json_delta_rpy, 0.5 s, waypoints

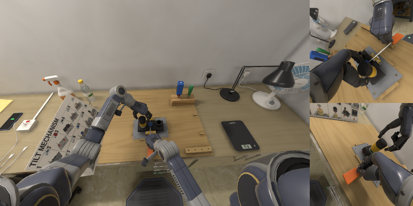R 338 0 79, 1 2 -100, 87 49 1, 0, tips 15 53 120, 23 49 124, 6 45 122, -10 43 56, -22 42 51. L 500 48 143, 0 0 -100, 21 98 0, 58, tips 15 -10 124, 24 -84 126, 6 -84 125, -10 -40 66, -21 -39 59. Base. Head -4 50. Camera 110 -5 759, 64 -5 -77, -7 -100 0

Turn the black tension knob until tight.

{"right": {"position": {"x": 0.3, "y": -0.1, "z": 13.3}, "rotation": {"roll": 0.0, "pitch": -0.1, "yaw": 0.0}, "thumb": {"thumb_x": 0.6, "thumb_y": 0.6, "thumb_z": 0.3}, "index": {"index_x": -0.8, "index_y": -1.6, "index_z": -1.1}, "middle": {"middle_x": 0.1, "middle_y": 0.4, "middle_z": 0.3}, "ring": {"ring_x": -0.4, "ring_y": -0.7, "ring_z": 0.7}, "little": {"little_x": 0.4, "little_y": 0.0, "little_z": -0.1}}, "left": {"position": {"x": -4.0, "y": 1.4, "z": 33.3}, "rotation": {"roll": 0.7, "pitch": 0.7, "yaw": -0.5}, "thumb": {"thumb_x": -0.1, "thumb_y": 0.5, "thumb_z": 0.2}, "index": {"index_x": 0.0, "index_y": -0.4, "index_z": -0.4}, "middle": {"middle_x": 0.0, "middle_y": -0.4, "middle_z": 0.0}, "ring": {"ring_x": -0.1, "ring_y": -0.2, "ring_z": -0.6}, "little": {"little_x": 0.1, "little_y": 0.0, "little_z": 0.0}}}
